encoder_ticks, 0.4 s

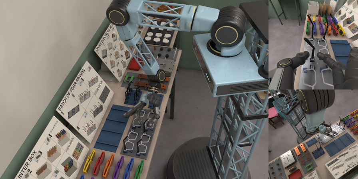R joints 25 83 -7 122 -77 -65 60, 448 11 101, 36 74 -57, 91 -42 2, 24, tips 0 -25 176, 30 121 160, 0 22 178, -30 123 159. Torso joints 856. Camera 528 1028 1390, -2 -71 -71, -99 10 -7
2331,2996,1970,3434,1169,1307,2735,24,0,-25,176,30,121,160,0,22,178,-30,123,159,856

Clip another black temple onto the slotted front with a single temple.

2346,2940,1944,3481,1130,1297,2746,24,0,-25,176,30,126,156,0,22,178,-30,125,157,856
